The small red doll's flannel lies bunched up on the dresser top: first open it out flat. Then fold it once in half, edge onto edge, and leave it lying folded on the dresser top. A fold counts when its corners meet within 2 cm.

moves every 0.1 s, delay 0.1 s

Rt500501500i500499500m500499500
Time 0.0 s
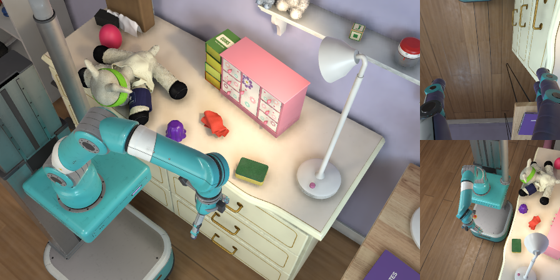C556 R491759367500600500561500580106t500437622i510562623m490562623e430701392

R502500515500502500500t500509500i500491500m500491500
R505501539500506500500t500512500i500488500m500488500
R507501556500509500500t500511500i500489500m500489500
R507502561500510500500t500509499i500490499m500490499
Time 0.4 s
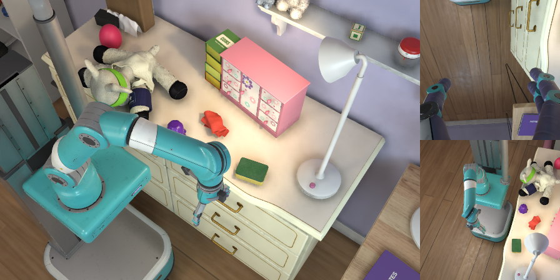C556 R493760381500600500566500575089t500447623i510551624m490551624e429699398

R506503560501509500500t500507499i500490499m500490499
R506504560501509500500t500506500i500489500m500489500
R506505560501510500500t500506500i500488500m500488500
R506506560501510500500t500507500i500488500m500488500
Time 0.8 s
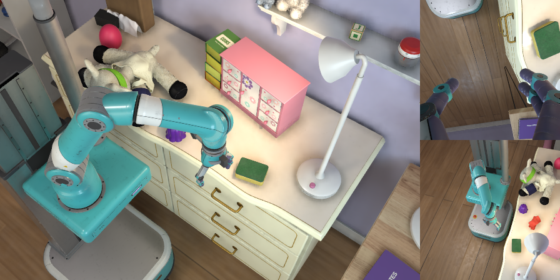C556 R495761406500600500576500565070t500455622i510539623m490539623e430698407

R505507560501509500500t500507500i500488500m500488500
R504508560500509499500t500508500i500488500m500488500
R503509560500510499500t500508500i500488500m500488500
R503510560501510500500t500508500i500490500m500490500
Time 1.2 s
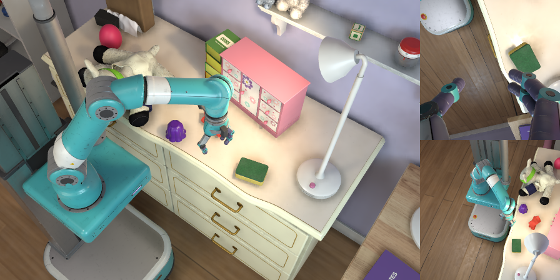C556 R496764431500600499584500554047t500464622i510526623m490526623e432700417

R503511559501509500500t500510500i500495500m500495500
R503512559501509500500t500512500i500496500m500496500
R502513559501509500500t500512500m500498500
R502514559501510499500t500508498i500491498m500491498
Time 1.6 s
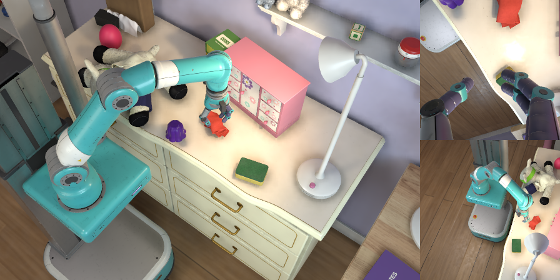C556 R497769456500600499591501542029t500476622i510519623m490519623e438707429

R501515559501510499500t500503500i500499500m500499500
R501515559501509500500t500501500i500501500
R501512544501507500500
R501507521t500501500
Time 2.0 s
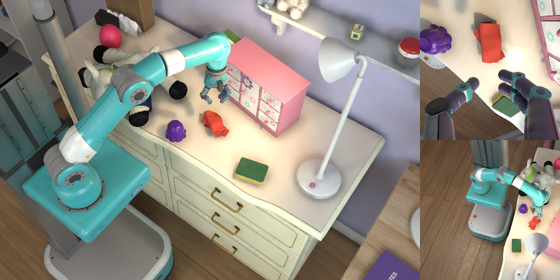C556 R497775479500600499595501530024t500480622i510518623m490518623e442719442

R500501504m500501500
hold
hold
hold
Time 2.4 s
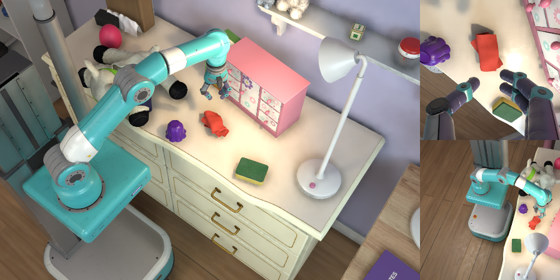C556 R497776480500600500596500529024t500480622i510519623m490518623e442719442

R504517500
R507534501
R508543501500501500500
R507542501
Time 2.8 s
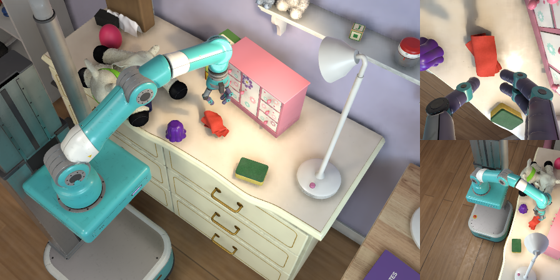C556 R499787480500600499596500529024t500480622i510519623m490518623e445723443

R506540501
R506536501501501499500
R504528500
R501521499
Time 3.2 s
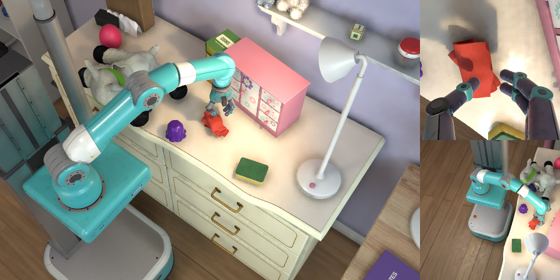C556 R501802480500600500596500527024t500480622i510519623m490518623e448729445

R500517500500500500500
R500516500
R501510500
hold
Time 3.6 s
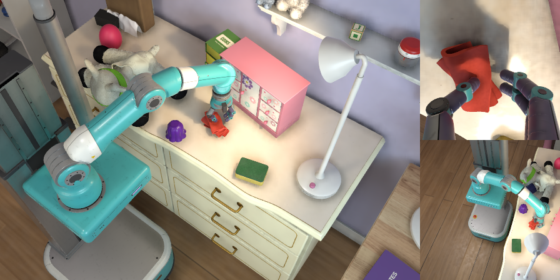C556 R501808480500600500596500527024t500480622i510519623m490518623e449732446

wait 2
Rt500504500i500495500m500495500
hold
Rt500504500m500495500
Rt500504500i500495500m500495500
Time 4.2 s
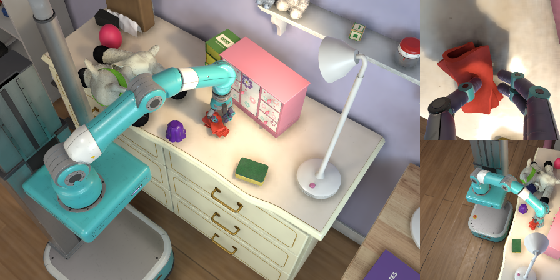C556 R501808480500600500596500527017t500484622i510515623m490514623e449732446

Rt500504500i500495500m500495500
Rt500504500
Rt500506498i500496498m500495498
Rt500518492i500487494m500486494
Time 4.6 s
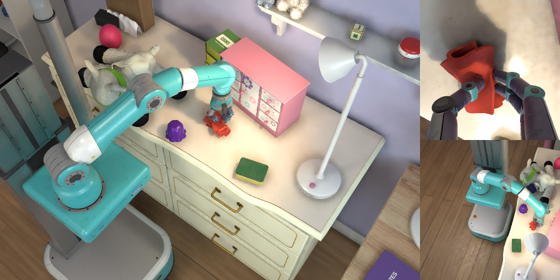C556 R501808480500600500596500527008t500488622i510510623m490510623e449732446

R500499500t500527484i500479489m500478489
R500497500t500527481i500478487m500478487
R500496500i500479488m500478487
hold
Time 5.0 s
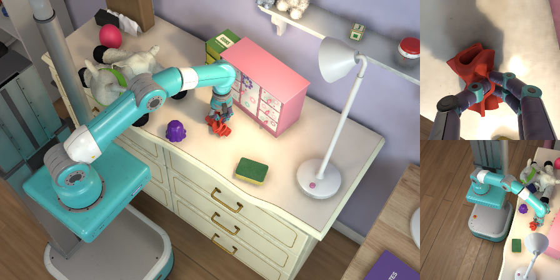C556 R501807480500600500596500527000t500496619i510505620m490505621e449731445

Rm500479488
Ri500480489
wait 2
R499489500
R498478500500502500500t500524483
R496467500500507500500
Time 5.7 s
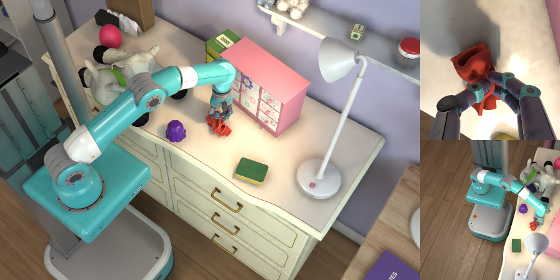C556 R501803480500600500596500526000t500496619i510504620m490504621e448729445

R494462501500512500500
R492459502500516500500
R490459502500518500500
R489460503500519500500
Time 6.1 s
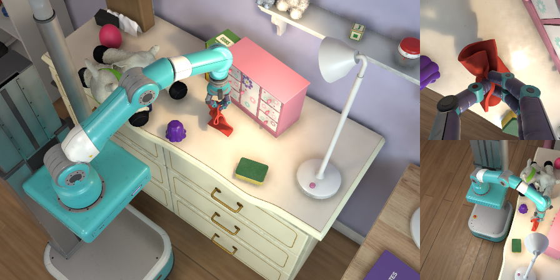C556 R498786481501600500600499506000t500496619i510504620m490504621e444722444

R487461503500520501500
R486463503500521501500
R484465503500520501500
R482466504500520500500
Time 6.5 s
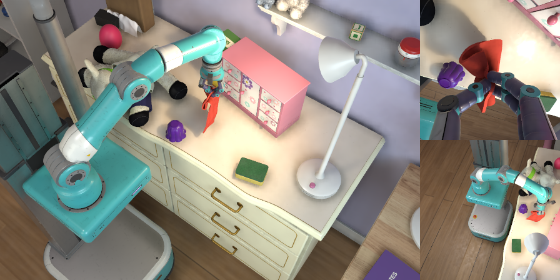C556 R492771482500600500597500477000t500496619i510504620m490504621e439716443

R481469504499519500500
R481476504499514500500
R481483504500509501500
R480488504500506501500
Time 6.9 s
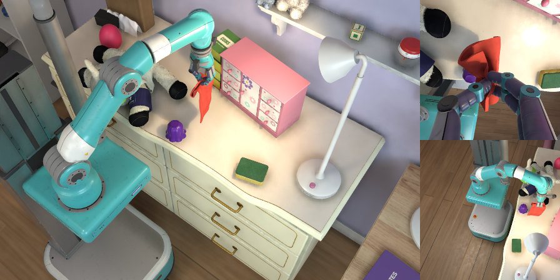C556 R484760484500600500590500457000t500496619i510503620m490504621e434711442

R481491504500505500500
R488495503500503500500
hold
hold
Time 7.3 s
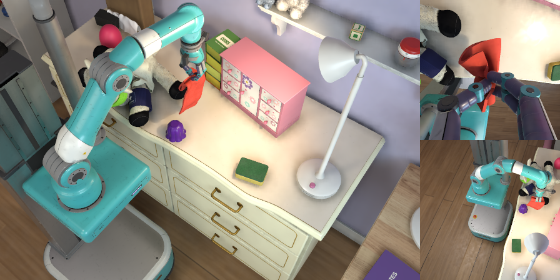C556 R479758485500600500588500452000t500496619i510503620m490504621e430708441

hold
hold
hold
hold
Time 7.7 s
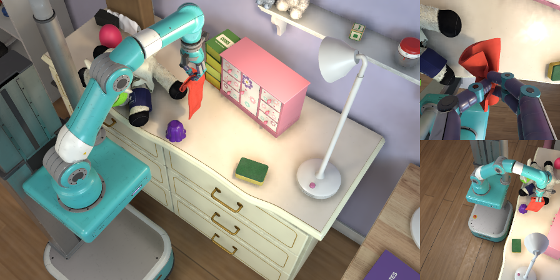C556 R479758485500600500588500452000t500496619i510503620m490504621e430708441

hold
hold
R504518498
R508537495
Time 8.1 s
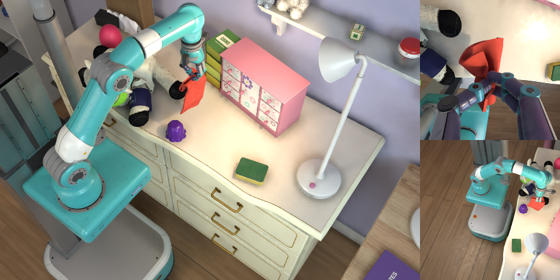C556 R479760485500600500588500453000t500496619i510503620m490504621e430708441

R512546493
R515544491
R521540488
R527535485
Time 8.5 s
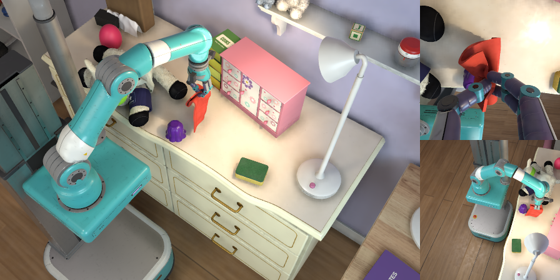C556 R486779481500600500588500453000t500496619i510503620m490504621e435711441

R531531482
R532528481
R531526482501501499500
R528525484502501498500
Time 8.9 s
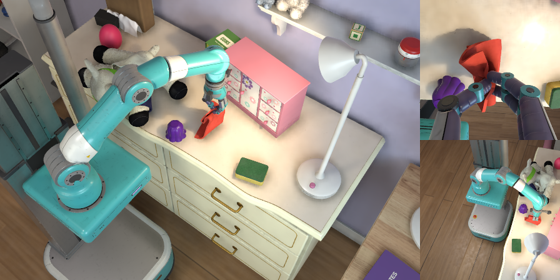C556 R499791474500600500588501452000t500496619i510503620m490504621e444720440

R524524486503500498500
R522523487503500498500
R521522488503500497500
R520522488503500497500
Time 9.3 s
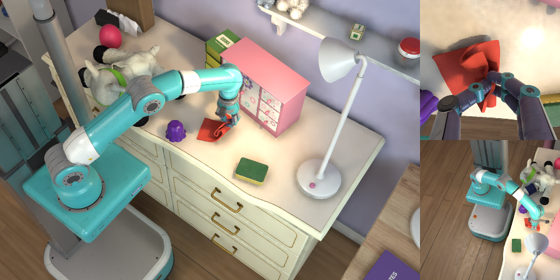C556 R509801469502600504588500452000t500496619i510503620m490504621e451727438

R520522488504500497500
R519521489504500498500
R512514493t500516489i500487493m500486492
Rt500502499i500500499m500499499
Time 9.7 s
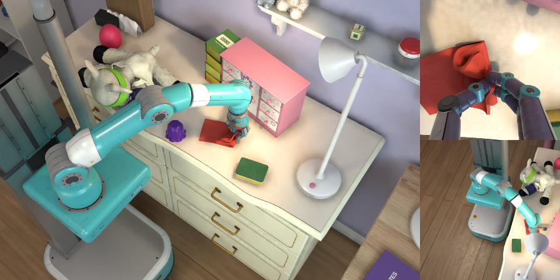C556 R516809465504599509588501452000t500496619i510503620m490504621e456733435

R500500500500500499500t500491503i500509502m500508502
Rt500489504i500510503m500510502
Rt500489504i500509503m500510502
Rt500500502i500499502m500498501
